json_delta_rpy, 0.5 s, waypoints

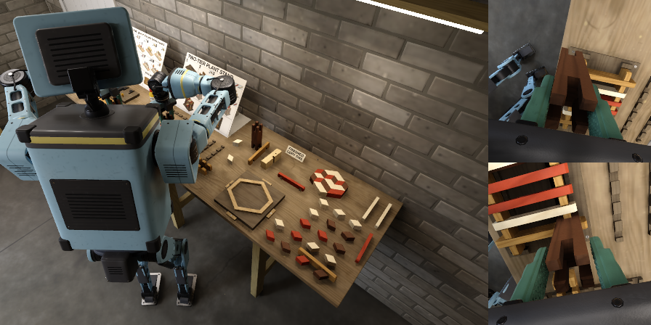R 453 -83 129, 0 0 -100, 76 -64 0, 46. L 462 145 200, 0 0 -100, 77 -64 0, 36. Base. Camera -680 -474 1076, 67 1 -74, 2 -100 0

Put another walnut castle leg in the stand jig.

{"right": {"position": {"x": -0.1, "y": -53.5, "z": 65.8}, "rotation": {"roll": 0.1, "pitch": -0.1, "yaw": -12.7}}, "left": {"position": {"x": 1.4, "y": -52.4, "z": -29.8}, "rotation": {"roll": 0.1, "pitch": 0.1, "yaw": -0.5}, "grip": 0.23}}
